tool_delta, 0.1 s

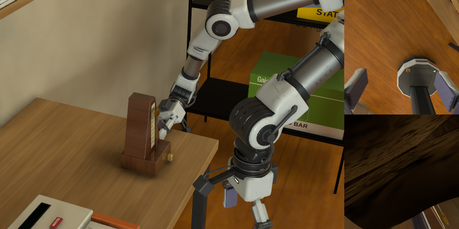R -19 973 1433, -35 22 -91, 79 -45 -42, 6. L 149 718 782, 0 100 0, -40 0 92, 96. Camera 1766, 1 53 85, 100 -2 0

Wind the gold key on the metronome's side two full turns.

R501500499500499560503 L500500500500500500500
